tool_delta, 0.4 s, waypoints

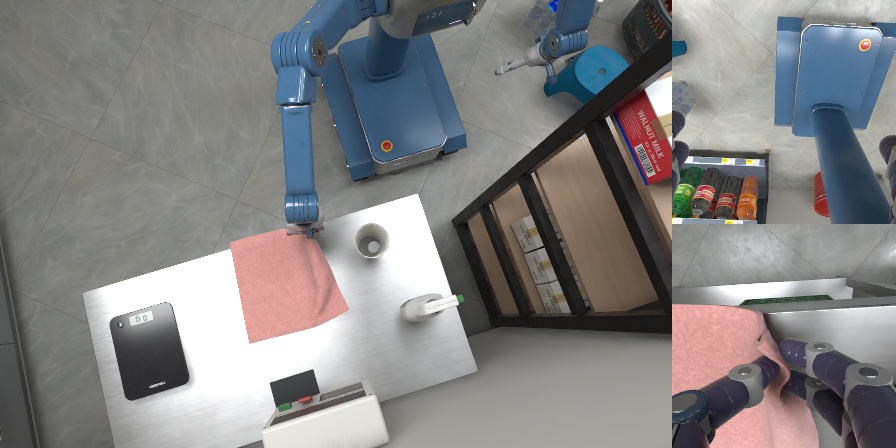R -76 1324 229, 0 100 -3, 96 1 28, 0, tips 0 -11 145, 12 4 147, -12 4 146. L 533 1362 710, -7 97 23, -96 0 -29, 126, tips 0 75 145, 12 -74 147, -12 -74 147. Camera 1396, 0 98 18, 100 0 0

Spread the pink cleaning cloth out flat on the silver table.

R507434500499502500500t500525486i500480489m500481489 L501500500
